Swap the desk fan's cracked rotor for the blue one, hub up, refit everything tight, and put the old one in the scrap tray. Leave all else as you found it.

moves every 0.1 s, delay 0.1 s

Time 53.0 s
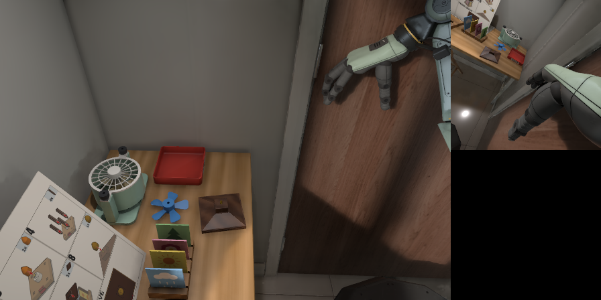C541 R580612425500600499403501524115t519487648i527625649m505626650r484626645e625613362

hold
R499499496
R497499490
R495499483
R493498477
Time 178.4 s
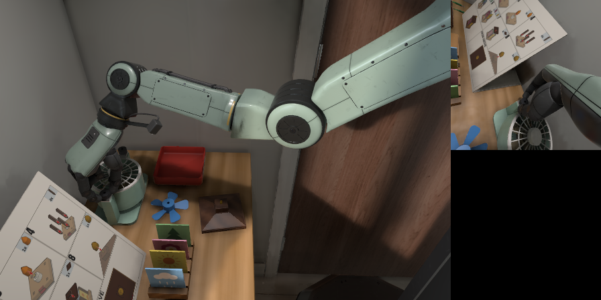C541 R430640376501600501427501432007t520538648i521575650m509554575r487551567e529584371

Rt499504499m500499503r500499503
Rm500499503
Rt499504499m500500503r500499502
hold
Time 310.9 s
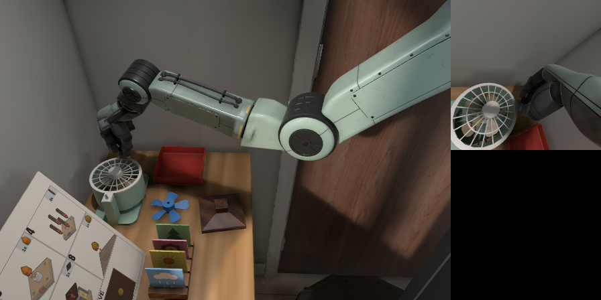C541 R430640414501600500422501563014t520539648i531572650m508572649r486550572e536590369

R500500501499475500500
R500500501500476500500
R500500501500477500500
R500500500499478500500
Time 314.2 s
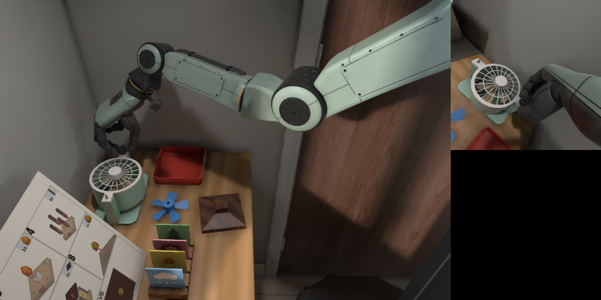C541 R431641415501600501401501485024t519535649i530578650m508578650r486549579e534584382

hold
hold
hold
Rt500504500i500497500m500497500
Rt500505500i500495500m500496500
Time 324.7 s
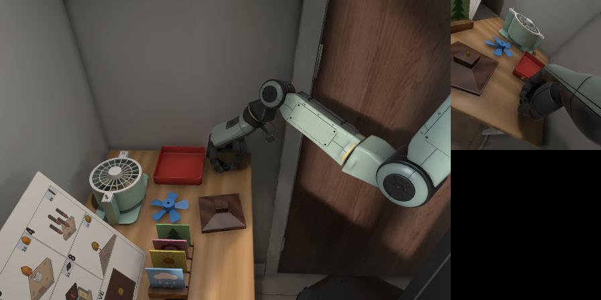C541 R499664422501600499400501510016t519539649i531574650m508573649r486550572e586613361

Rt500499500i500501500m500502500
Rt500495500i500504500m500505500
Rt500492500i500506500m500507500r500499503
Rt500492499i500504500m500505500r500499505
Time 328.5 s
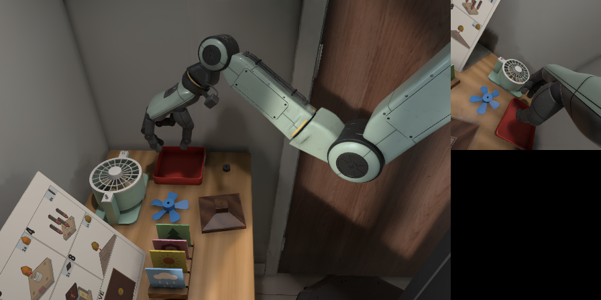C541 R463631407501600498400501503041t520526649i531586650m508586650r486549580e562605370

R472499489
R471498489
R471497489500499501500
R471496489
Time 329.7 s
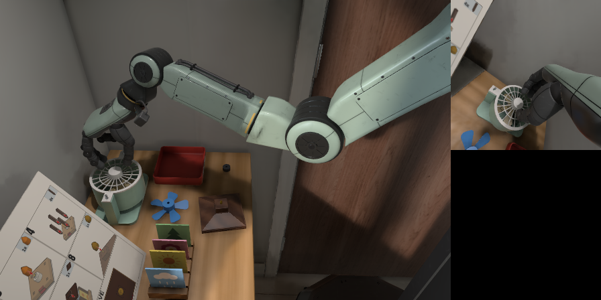C541 R431635395501600498400501501041t520526649i531586650m508586650r486549580e539593370

R501512499501499500500
R501507500
hold
hold
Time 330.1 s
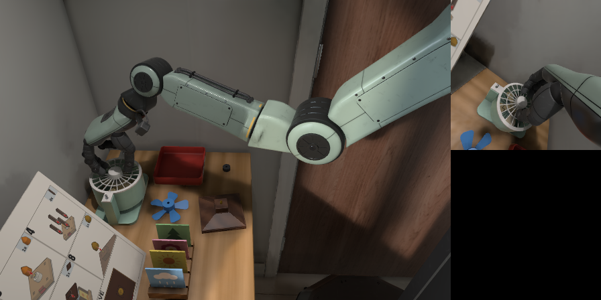C541 R430639395501600499400501501041t520526649i531586650m508586650r486549580e539593369

Rt500503500i500497500m500499500
R500501500t500501500i500499500
Rt500505500i500497500m500498500r500500499
R500501500t500501500m500499500r501500500
R499502500i500499500m500501500r500500501
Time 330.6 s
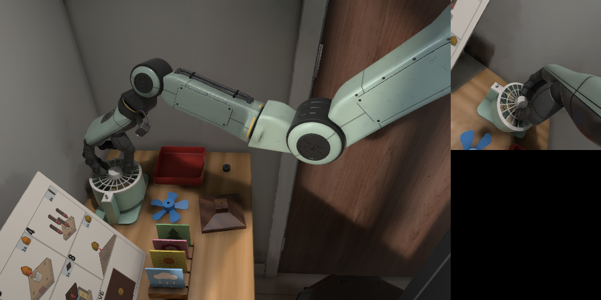C541 R430640395501600499400501501035t520530649i531583650m508585650r487549579e539593369

Rt500503500i500497500m500498500r500500499
R500501500t500501500i500499500m500499500r499500500
Ri500499500m500499500
R500501500m500498500r500500501
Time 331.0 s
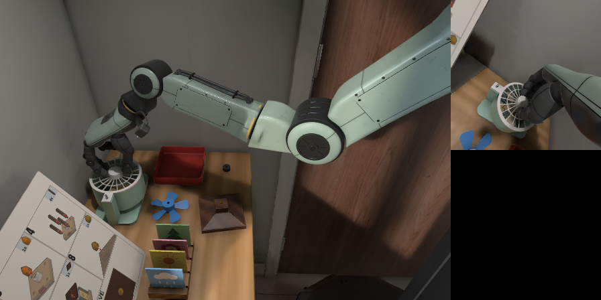C541 R430640395501600499400501501033t520531649i531582650m508584650r486549579e539593369

hold
R499502499m500499500
hold
R500500500
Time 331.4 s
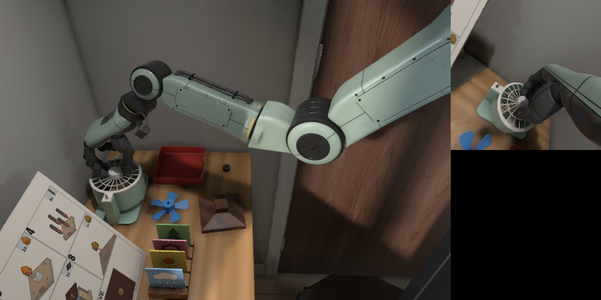C541 R430641395500600499400500501033t520530649i531582650m508582649r486549580e539593369

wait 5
Rt500501500i500498500
Rt500504500i500495500m500496500
Rt500505500i500494500
Rt500505500i500494500m500496500
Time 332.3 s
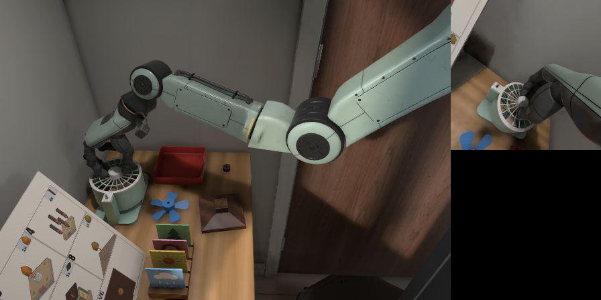C541 R430641395501600499400501501028t520532649i531578650m508580650r486549580e539593369

Rt499500500i500499500m500496500
Rm500496500
Rm500496500
Rt500502499i499497499m500501500
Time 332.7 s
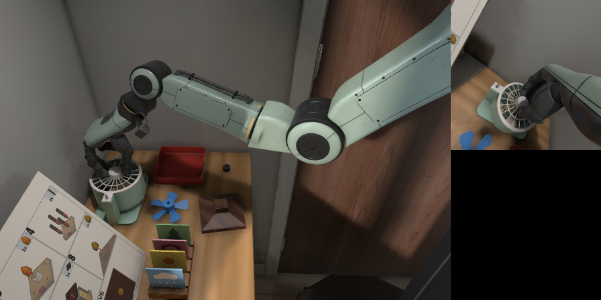C541 R430641395500600499400500501025t519532649i531577650m508576650r486549580e539593369

Rt501506499i499495499m500499500r500500499
Rm500499499r500500496
Ri500496499
Rt500505499r500500496
Rr500500497
Rr500501497
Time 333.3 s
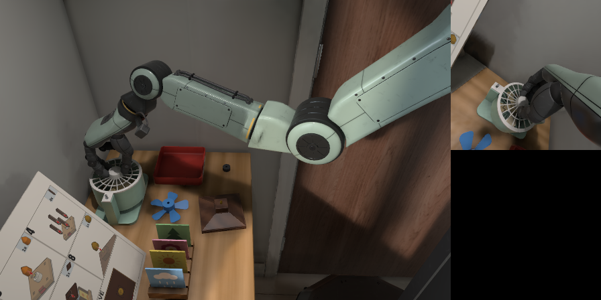C541 R430641395500600499400501501024t520533649i531576650m508576649r486549576e539593369

hold
Rt500506499m500498499r500501498
hold
R500499500
R500498499r500500499
R500498499i499496499
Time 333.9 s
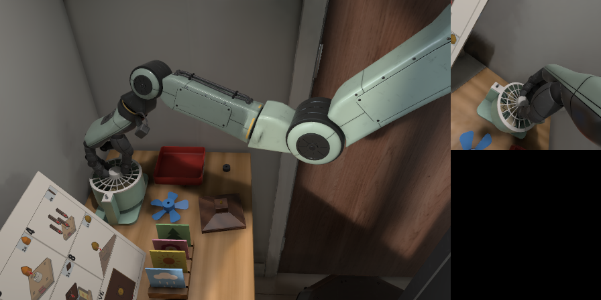C541 R430641395501600499400501501023t519533649i531576650m508576649r486550572e539593369

R501497499
R501496500r500501499
hold
Rt501506499
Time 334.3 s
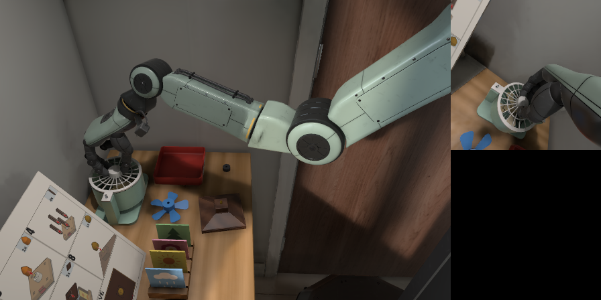C541 R430639395500600499400500501023t519534649i531577650m508576649r486550571e539593369

Rr500500499
Ri499495499
hold
R500498499
R500497499
R500496500
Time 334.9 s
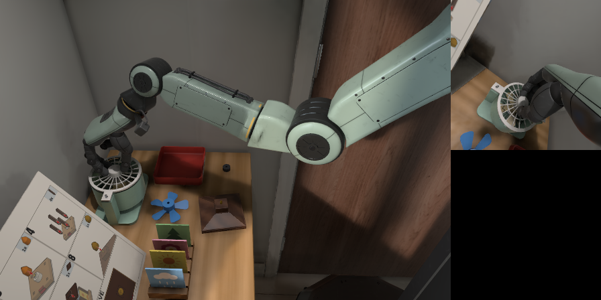C541 R430639395500600499400500501023t519534649i531576650m508576649r486551570e539593369

R500496500
R500496500
R500496500
R500496500
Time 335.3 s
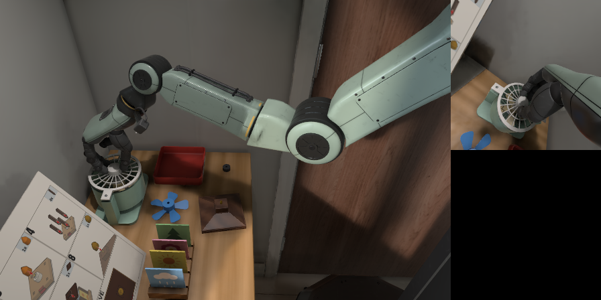C541 R430637395501600499400501501023t519534649i531576650m508576649r486551570e539593369

R501497500
R501498500
hold
hold
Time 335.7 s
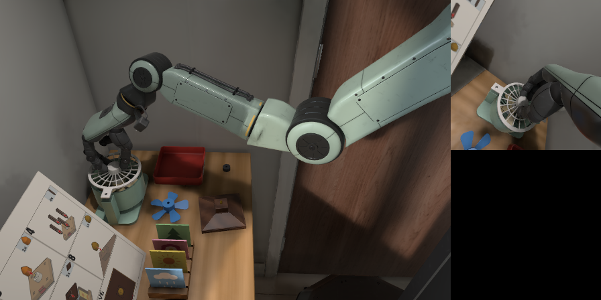C541 R430636395500600499400500501023t519534649i531576650m508576649r486551570e539593369

R502496500
R504492499
R509493498
R513496497
R516499496
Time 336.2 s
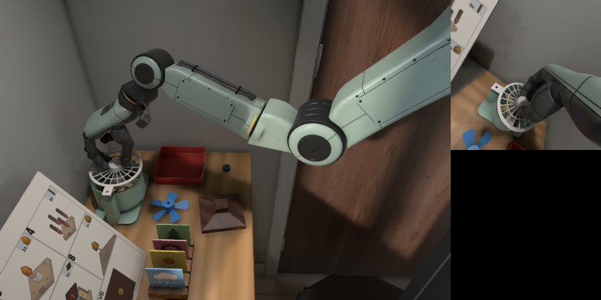C541 R432634394500600499400500501023t519534649i531576650m508576649r486551570e541594369

R517501496
R519503495
R521503494
R524503494
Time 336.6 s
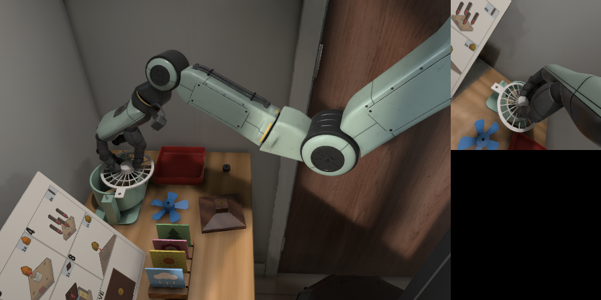C541 R440634392500600499400500501023t519534649i531576650m508576649r486551570e547599367

R526503494
R526503494
R525504493
R524504493
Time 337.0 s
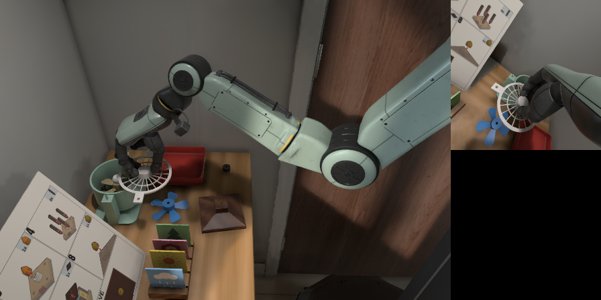C541 R451635390500600499400500501023t519534649i531576650m508576649r486551570e557604364

R523503494
R522503496
R520504497
R518503496
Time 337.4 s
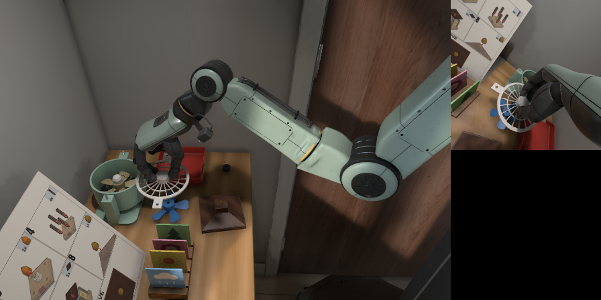C541 R462637387500600499400500501023t519534649i531576650m508576649r486551570e566608360

R515502496
R512502496t500507498i500496499
R508502497
R505501498
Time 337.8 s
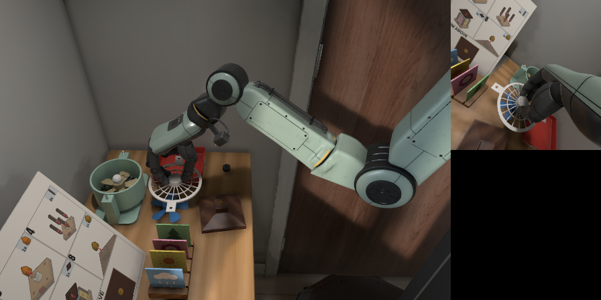C541 R469638385500600499400500501023t519534649i531576650m508576649r486551570e572611358

hold
hold
hold
R503501498
R507501496
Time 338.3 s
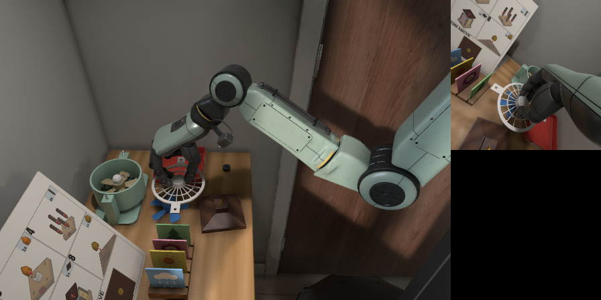C541 R470638385500600499400500501023t519534648i531576650m508576649r486551570e573611358

R510501495
R512501495
R514501495
R516501494
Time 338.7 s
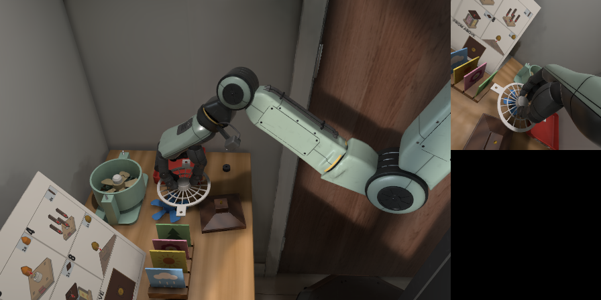C541 R474639383500600499400500501023t519534648i531576650m508576649r486551570e577612356

R517502492499500500500
R518503490
R519503489
R520503489
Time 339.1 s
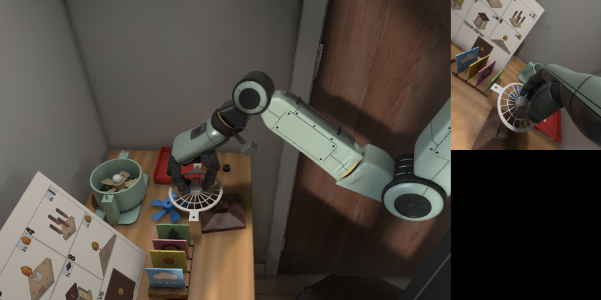C541 R482640380500600498400500501023t519534648i531576650m508576649r486551570e585613353

R521503489
R522503489
R522504487
R521504485t502506499i499495499
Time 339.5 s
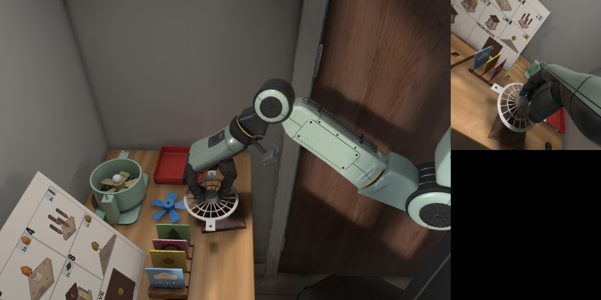C541 R491641375500600498400500501023t519534648i531576650m508576649r486551570e594614348

R518504482
R515505480
R512505477
R508504475
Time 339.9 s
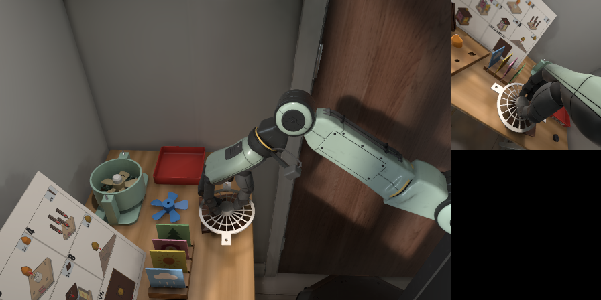C541 R499643367500600499400500501023t520533649i531576651m508576649r486551570e605614344

R504503475
R501503475
R499505474
R499506475
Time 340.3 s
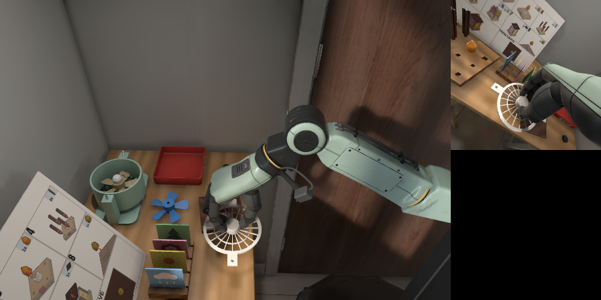C541 R502644356500600499400500501023t520533649i531576651m508576649r486551570e611614344

R499508477
R498510480
R499515486499500500500
R500519492
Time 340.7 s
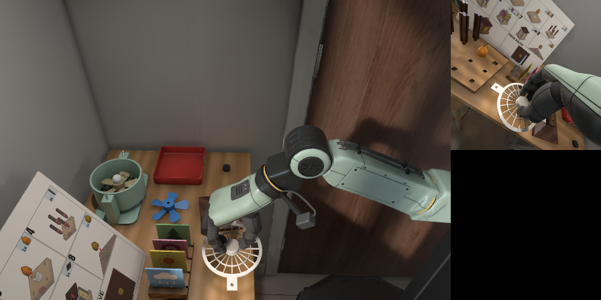C541 R501648346500600499400500501023t520533649i531576651m508576649r486551570e613613346

R500519496
R501517499
R501514500
R500512500
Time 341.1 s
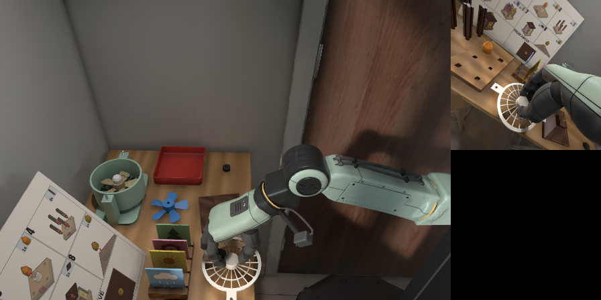C541 R501656343501600498400501501023t520533649i531576651m508576649r486551570e615613346

R500510500
R500509499
hold
R500501500
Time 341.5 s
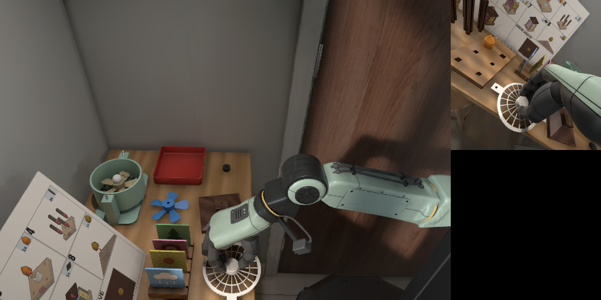C541 R501661343501600498400501501023t520533649i531576651m508576649r486551570e616613346

hold
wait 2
R499501500
hold
R499501500
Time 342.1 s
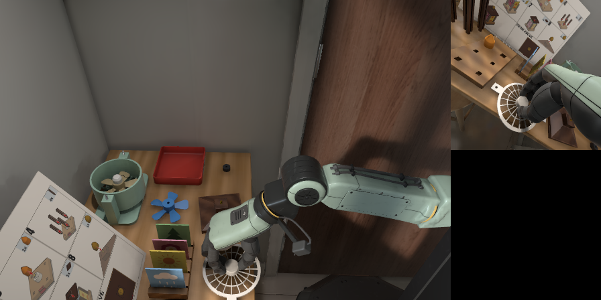C541 R501662343501600498400501501023t520533649i531576651m508576649r486551570e616613346

hold
R499501500
hold
R500501500
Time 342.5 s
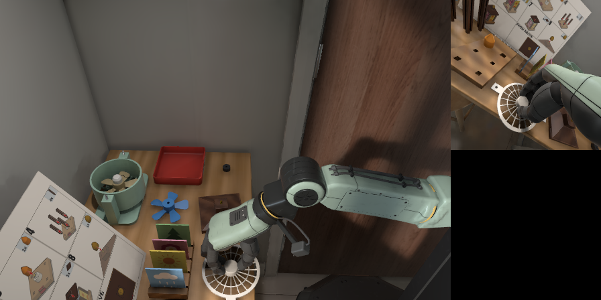C541 R501662343501600498400501501023t520533649i531576651m508576649r486551570e615613346

hold
R500501500
R499501500
R499501500
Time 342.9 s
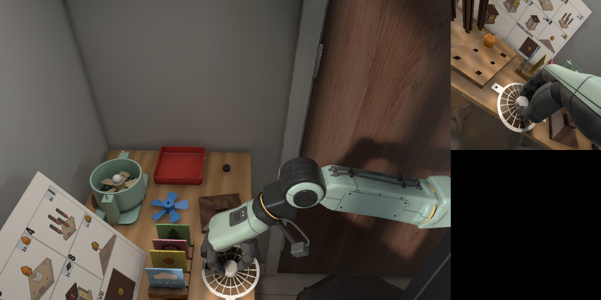C541 R501663343501600498400501501023t520533649i531576651m508576649r486551570e615613346

R500501500
hold
R501501500
hold
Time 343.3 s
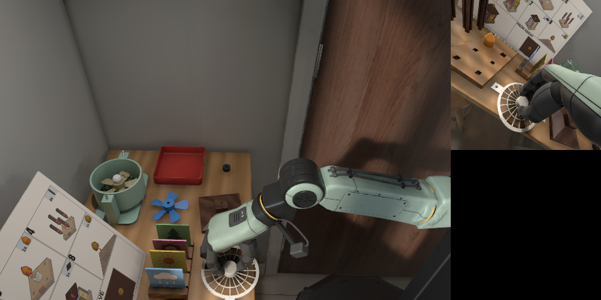C541 R500663343501600498400501501023t520533649i531576651m508576649r486551570e615613346

R500502500
R500500500
Rt500507498m500499500
hold
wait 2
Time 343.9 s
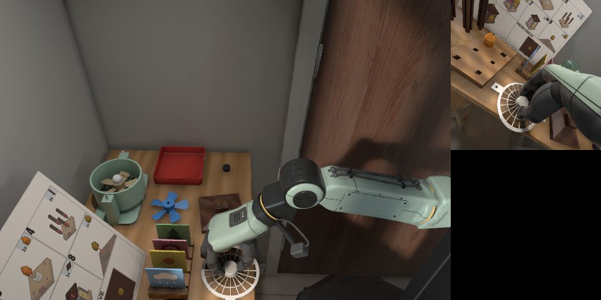C541 R500663343500600498400501501023t519533648i531576651m508576649r486551570e615613346

hold
Rt500503499i500498499m500499500
Rt501500500i500499500m500499500
Rt500499500i500501500m500501500
hold
Rt500499500i500502500m500502500
Rt500499500i500502500m500502500
Rt500495500i500506500m500506500r500500501
Ri499509499r500499505
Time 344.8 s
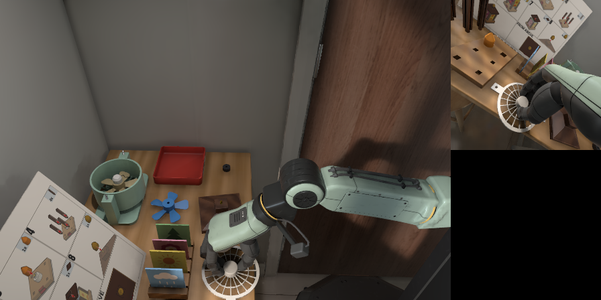C541 R500663343501600498400501501027t519531648i531578651m508578650r486551570e615613346

Rt500497500i499506499m500504500r500499506
Rt500501500i500502500m500502500r500499506
Ri500499500r500499505
hold
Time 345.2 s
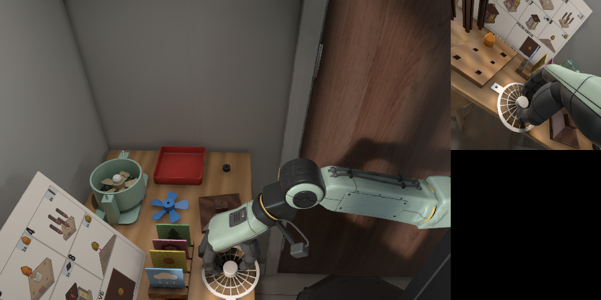C541 R500663343501600498400501501038t519527648i531585650m508583650r486549576e615613346

Ri500499500r500499502
hold
Rr500500501
R500498500
R499493500
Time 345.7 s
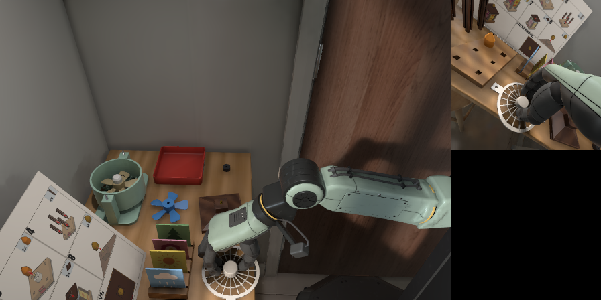C541 R500663343501600498400501501036t519529649i531584650m508584650r486548579e615613346

R499488500
R500485499
R501483499
R501480499
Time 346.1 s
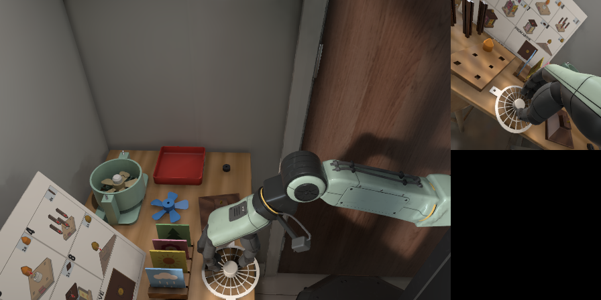C541 R500658343500600498400500501036t519529649i531584650m508584650r486549580e615613346

R500478499t500503500i500496500m500497500
R499476499t501502500i500499500m500499500
R499475500t501506499i500497499m500498499r500500497
R498474501t500501500i500498500m500498500r501500500
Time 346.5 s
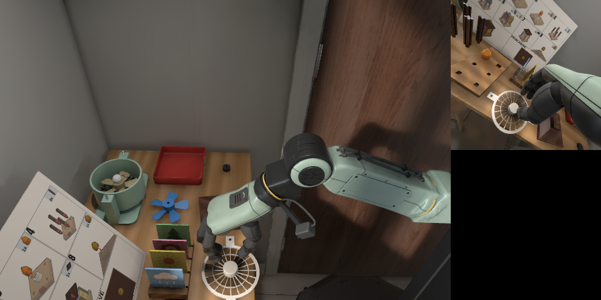C541 R500647342500600498400500501032t520531648i531582650m508582650r486549580e613613347

R495473504500502500500t500501500m500499500r500500501
R492473508500505500500t500503500i500498500m500498500r500500498
R487476513500507499500t500500501i500499500m500499500r500500501
R481481519500508499500t500502500i500498500r499500500
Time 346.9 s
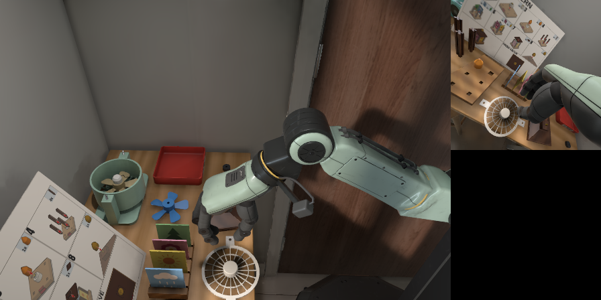C541 R498635345500600498400500506026t520534648i531579650m508580649r487549578e607614347

R477487522501510500500t500498500i500501500r500500502
R476491523501512500500i500501500
R476493524500512500500
R475494526500513500500
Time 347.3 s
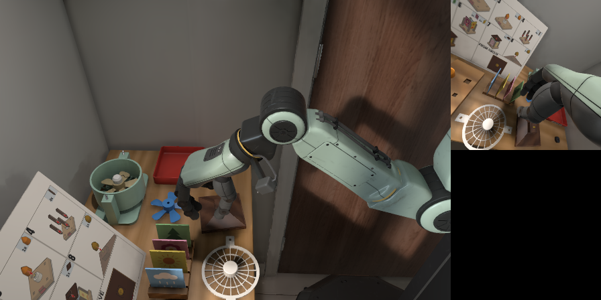C541 R487630355500600498403501522028t520533648i531580650m508580649r487548580e594614347

R474495526501514500500
R473495524501515500500
R474495523501516500500
R475494525501516500500
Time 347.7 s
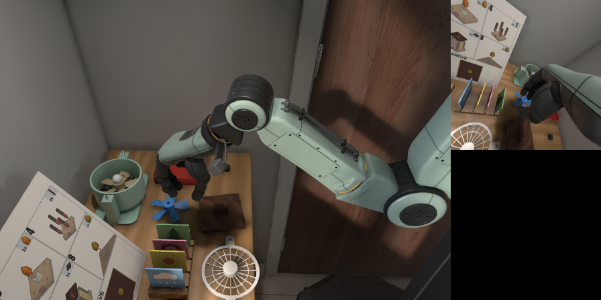C541 R475628366500600498410501543028t520532648i531580650m508580649r487548580e580613349

R475493526501516501500
R474494525501516501500
R474495524501517500500
R476494523501517500500
